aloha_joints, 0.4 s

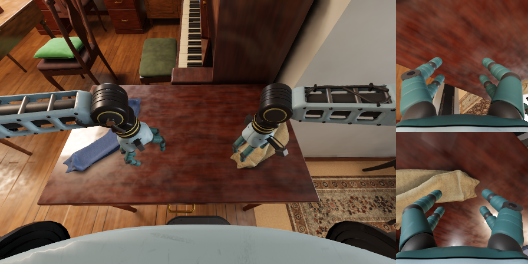R joints 98 54 -113 127 82 -74 -49, 366 -172 210, 1 -1 -100, -54 84 -1, 70, tips 19 -43 131, 19 43 131, -19 43 131, -19 -43 131. L joints 88 60 -99 134 -99 78 18, 345 160 231, 2 -7 -100, 55 -83 7, 70, tips 18 43 131, 19 -43 131, -19 -43 131, -19 43 131. Torso joints 689. Base. Head 0 58. Camera 122 0 704, 53 0 -85, 0 -100 0
[1.528, 1.042, -1.735, 2.336, -1.731, 1.367, 0.322, 0.62, 0.018, 0.043, 0.131, 0.019, -0.043, 0.131, -0.019, -0.043, 0.131, -0.019, 0.043, 0.131, 1.704, 0.936, -1.976, 2.222, 1.439, -1.292, -0.854, 0.62, 0.019, -0.043, 0.131, 0.019, 0.043, 0.131, -0.019, 0.043, 0.131, -0.019, -0.043, 0.131, 0.689, 0.000, 0.000, 0.000, 0.000, 1.013]

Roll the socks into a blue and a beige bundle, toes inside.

[1.523, 1.432, -1.734, 2.354, -1.714, 1.392, -0.030, 0.63, 0.018, 0.042, 0.131, 0.019, -0.043, 0.131, -0.019, -0.043, 0.132, -0.019, 0.043, 0.131, 1.675, 0.921, -1.985, 2.259, 1.400, -1.272, -0.744, 0.63, 0.019, -0.043, 0.131, 0.019, 0.044, 0.131, -0.019, 0.043, 0.132, -0.019, -0.043, 0.131, 0.689, 0.000, 0.000, 0.000, 0.000, 1.013]
